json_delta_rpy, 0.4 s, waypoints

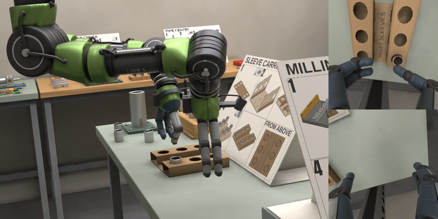R 377 -359 962, 0 0 -100, -34 -94 0, 126, tips 0 -75 145, 12 74 147, -12 74 147. L 414 -79 927, 1 4 -100, -9 -100 -4, 39, tips 0 28 130, 12 -28 131, -12 -27 131. Base. Camera -78 -1244 1284, 37 90 -21, 92 -39 -6

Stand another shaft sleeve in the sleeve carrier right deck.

{"right": {"position": {"x": 0.1, "y": 0.6, "z": 0.2}, "rotation": {"roll": -0.1, "pitch": 0.0, "yaw": 0.0}, "thumb": {"thumb_x": 0.0, "thumb_y": -0.7, "thumb_z": 0.2}, "index": {"index_x": 0.0, "index_y": -0.5, "index_z": 0.6}, "middle": {"middle_x": 0.0, "middle_y": -0.1, "middle_z": 0.3}}, "left": {"position": {"x": 23.8, "y": 159.8, "z": 2.4}, "rotation": {"roll": -0.8, "pitch": 0.4, "yaw": 0.0}, "thumb": {"thumb_x": 0.0, "thumb_y": -0.1, "thumb_z": 0.1}, "index": {"index_x": 0.0, "index_y": -0.2, "index_z": -0.1}, "middle": {"middle_x": 0.0, "middle_y": -0.1, "middle_z": -0.1}}, "base": {"forward": -0.1, "left": 0.0, "turn_left": 0.0}}
